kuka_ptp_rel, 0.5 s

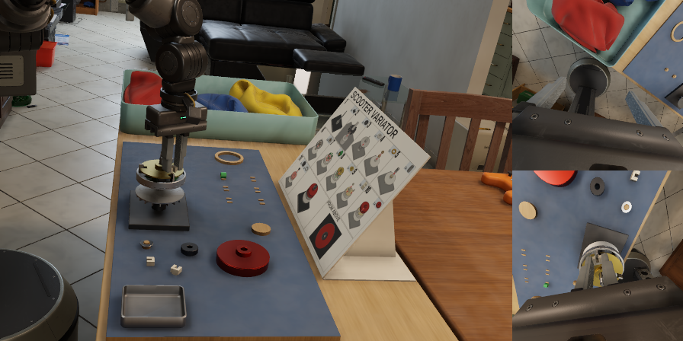R joints 4 127 -31 118 -51 21 17, 292 -600 141, 0 0 -100, -99 -13 0, 15. L joints 150 -3 -113 103 -47 53 -156, 386 -28 324, 0 0 -100, 0 -100 0, 110. Torso joints 597. Base. Camera -190 -1580 623, 52 75 -40, 85 -52 13

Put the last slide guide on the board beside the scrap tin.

R: PTP_REL {A1 0.22, A2 0.42, A3 0.13, A4 -0.12, A5 -0.17, A6 0.59, A7 -0.10}
R: GRIP(13.0)
